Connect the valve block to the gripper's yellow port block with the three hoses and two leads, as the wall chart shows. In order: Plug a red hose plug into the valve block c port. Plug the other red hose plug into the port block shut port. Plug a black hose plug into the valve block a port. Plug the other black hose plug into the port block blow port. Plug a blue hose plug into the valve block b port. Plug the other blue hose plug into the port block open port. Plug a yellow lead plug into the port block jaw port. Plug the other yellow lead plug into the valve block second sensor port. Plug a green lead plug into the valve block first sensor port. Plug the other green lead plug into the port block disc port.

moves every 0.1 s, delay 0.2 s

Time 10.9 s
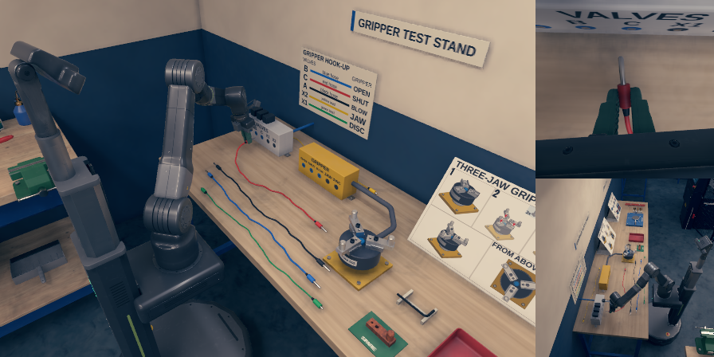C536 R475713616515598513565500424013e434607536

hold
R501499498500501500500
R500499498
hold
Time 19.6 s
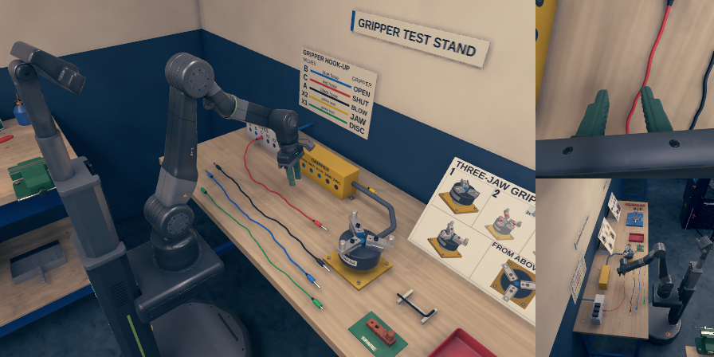C536 R523703520517598489446500416036e447591494

R520512460499512500500
R519518463499510499500
R517519468499508499500
R513517473500507500500
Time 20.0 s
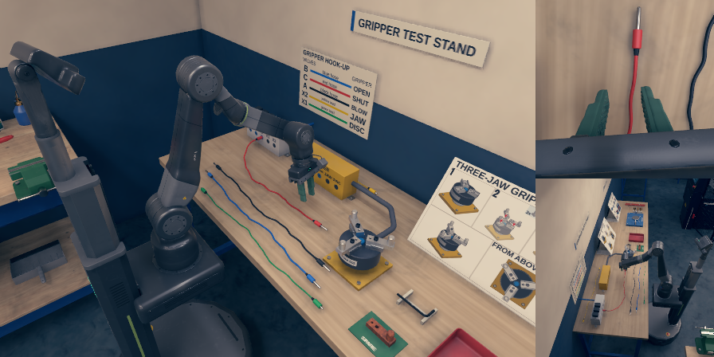C536 R533708502515598486431500427036e455593491

R509513481500505500500
R505509488500503499500
R502504494
hold
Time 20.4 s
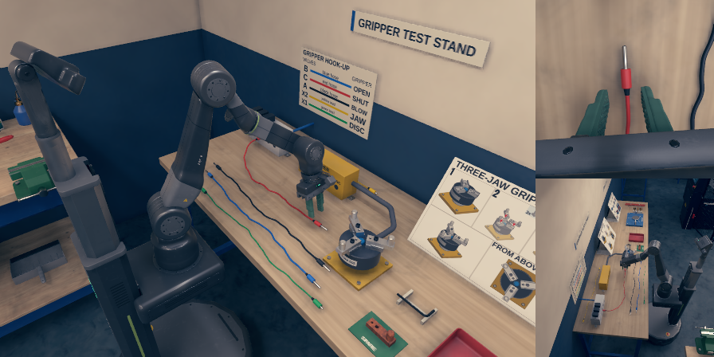C536 R538714493514598485426500433036e462595490

R499499500
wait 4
R499500501
hold
hold
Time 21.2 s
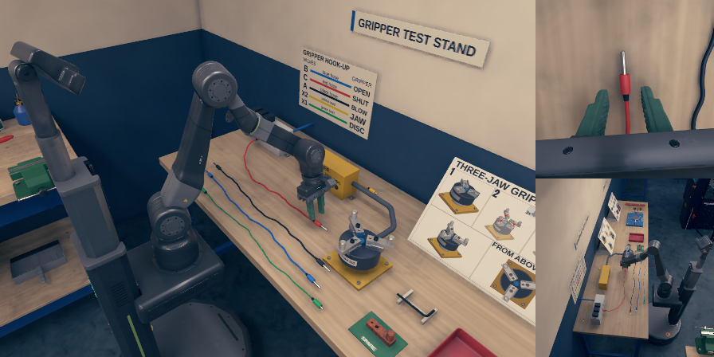C536 R538715493514598485425500433036e462595490

R499499500
hold
R499501499500500500503
R499505498
R501509497500500500494
R502511497500501500500
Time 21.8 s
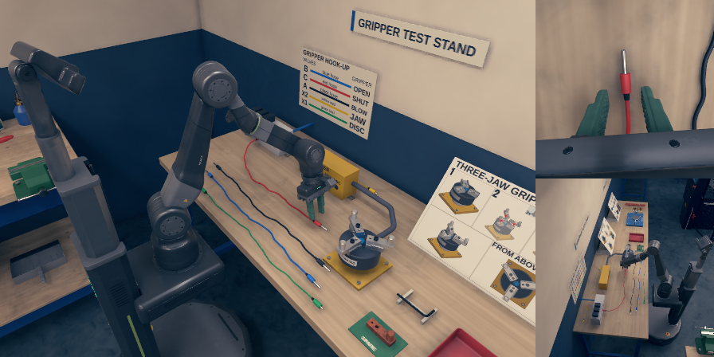C536 R538715493514598485425500433036e463596491

R502512497500501500492
R501512497
R500509497500500500487
R500506499
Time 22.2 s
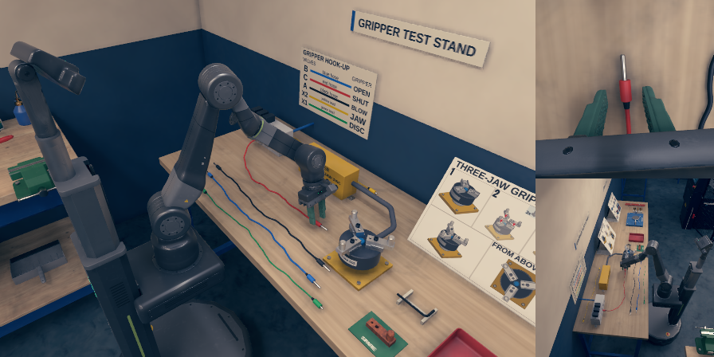C536 R539721492513598485425500434029e467598491

R500503500
hold
hold
R499499499500501500474
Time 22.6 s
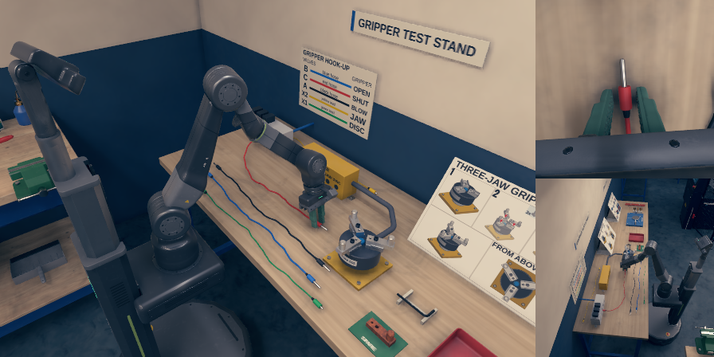C536 R539723491513598485425500434026e469599492

hold
hold
hold
hold
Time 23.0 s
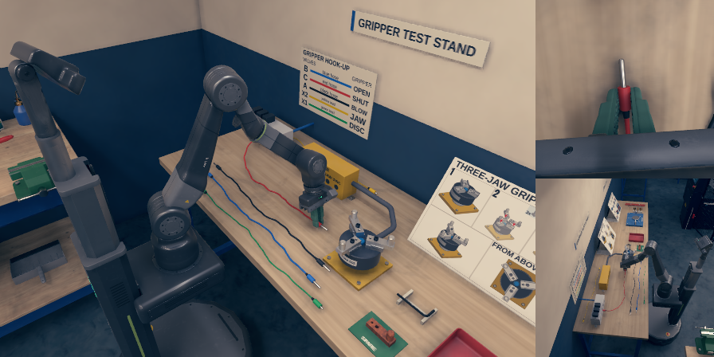C536 R539723491513598485424500435013e469599492

hold
R498492502500497499500
R497484506500495499500
R495480511500491500500
R495481514500487500500
R493486516500485500500
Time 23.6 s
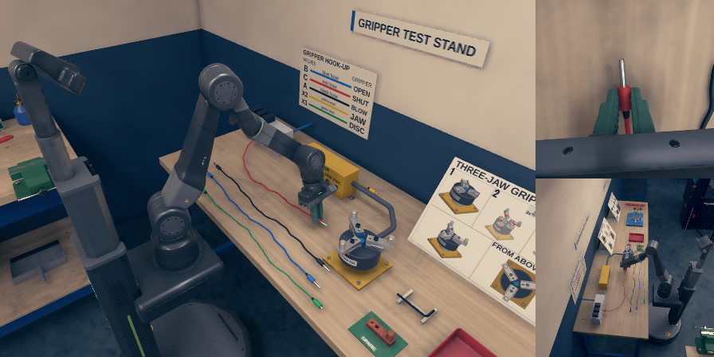C536 R538718494515598486430500429013e464596491

R492492517500485500500
R491495518500485500500
R490496519500484500500
R490497519500484500500
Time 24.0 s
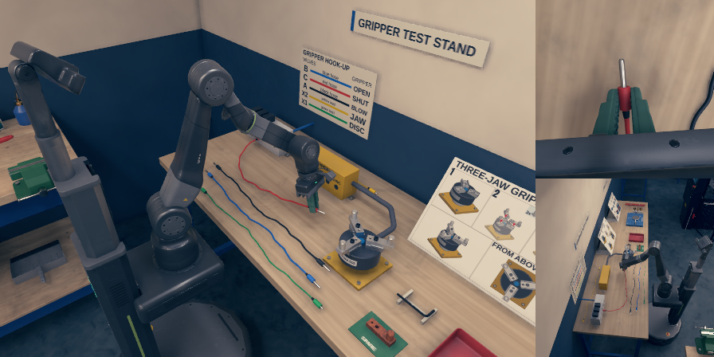C536 R535714501518598489448500414013e459594492

R491497519500484500500
R493497520501485500500
R493498521501485501500
R493499522500484501500
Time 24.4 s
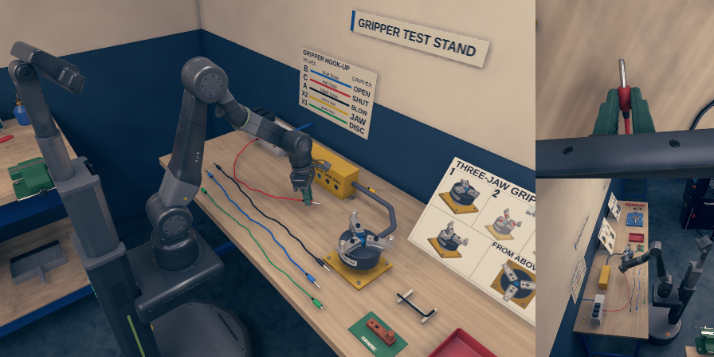C536 R532713510520598494471500404013e455593493

R493498521500484500500
R492498521500485500500
R492499522500485500500
R493499523501484500500
